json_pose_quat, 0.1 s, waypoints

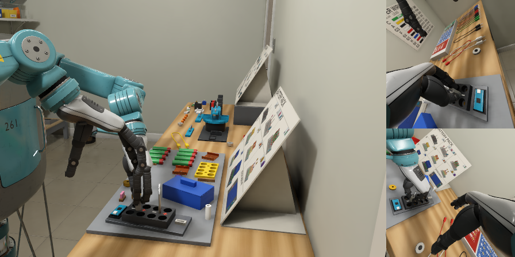R 437 -265 196, 0 0 -100, 97 25 0, 96, tips 15 -12 123, 21 106 124, 4 106 125. L 465 -123 67, 1 -2 -100, -53 85 -2, 7, tips 15 -34 124, 24 -57 125, 6 -57 125. Camera 611 -827 442, -3 96 -28, 100 4 2
{"right": {"position": [0.437, -0.265, 0.196], "rotation": [0.001, 0.613, 0.790, 0.001], "gripper": 0.096, "thumb": [0.015, -0.012, 0.123], "index": [0.021, 0.106, 0.124], "middle": [0.004, 0.106, 0.125]}, "left": {"position": [0.465, -0.123, 0.067], "rotation": [0.005, -0.275, 0.961, -0.010], "gripper": 0.007, "thumb": [0.015, -0.034, 0.124], "index": [0.024, -0.057, 0.125], "middle": [0.006, -0.057, 0.125]}}

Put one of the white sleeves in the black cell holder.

{"right": {"rotation": [0.000, 0.616, 0.788, -0.003]}, "left": {"position": [0.465, -0.123, 0.070], "gripper": 0.013, "thumb": [0.015, -0.031, 0.124], "index": [0.024, -0.059, 0.126], "middle": [0.006, -0.059, 0.125]}}
